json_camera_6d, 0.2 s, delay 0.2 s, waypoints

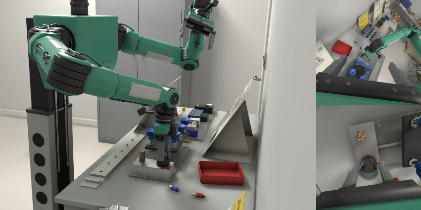R 19 173 1251, -3 96 26, 29 -24 93, 52. L 149 -252 1384, -18 78 -60, -92 -36 -19, 110. Base. Camera 575, 3 -97 -26
{"right": {"position": [0.019, 0.173, 1.251], "rotation": [-0.955, -0.108, 0.275, 0.294, -0.240, 0.925], "gripper": 0.052}, "left": {"position": [0.149, -0.252, 1.384], "rotation": [0.358, -0.516, -0.778, -0.916, -0.355, -0.187], "gripper": 0.110}, "base": [0.000, 0.000, 0.000]}

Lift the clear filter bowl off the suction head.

{"right": {"position": [0.019, 0.173, 1.252], "rotation": [-0.428, -0.247, 0.869, 0.903, -0.081, 0.421], "gripper": 0.052}, "left": {"position": [0.148, -0.252, 1.384], "rotation": [0.358, -0.516, -0.778, -0.916, -0.354, -0.186], "gripper": 0.110}, "base": [0.000, -0.001, 0.000]}
